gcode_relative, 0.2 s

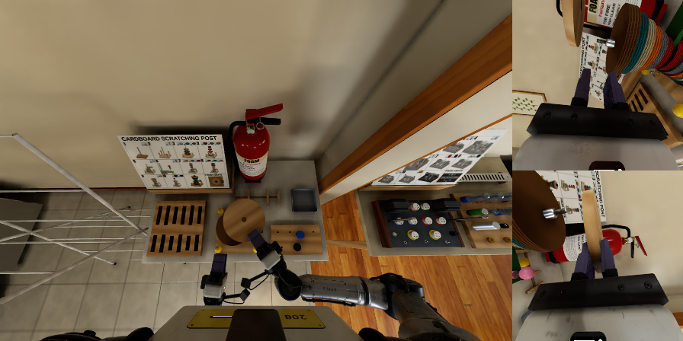R 220 8 303, 80 60 0, 0 0 100, 14. L 146 124 251, 100 -9 0, 0 -1 -100, 24. Base. Head 0 69. Camera 216 0 914, 36 0 -93, 0 -100 0

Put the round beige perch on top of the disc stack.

T1 G91 G1 X-12.9 Y25.7 Z-10.1 A0.2 B-0.5 C1.4 S7.7
